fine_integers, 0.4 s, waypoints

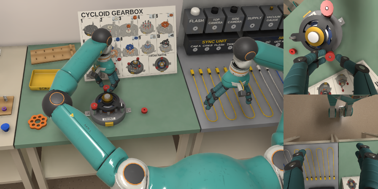R 346 -136 205, 0 0 -100, 0 100 0, 126, tips 0 -75 146, 12 74 147, -12 74 147. L 582 276 91, -2 -2 -100, 59 81 -3, 24, tips 0 21 145, 12 -20 146, -12 -20 146. Base. Camera -418 302 1081, 68 -12 -72, -13 -99 4
34604,-13589,20549,-7,-31416,-3,12610,0,-7488,14559,1152,7362,14674,-1151,7362,14674,58212,27637,9076,-9652,-29770,455,2417,0,2116,14517,1151,-2032,14644,-1152,-1990,14641,0,0,0

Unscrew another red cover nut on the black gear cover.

34612,-13588,20544,-8,-31414,-5,12610,0,-7487,14560,1151,7360,14675,-1152,7360,14675,58323,27504,8981,-22169,-21889,325,2572,0,2216,14517,1151,-2047,14639,-1151,-2090,14641,-2,-1,0
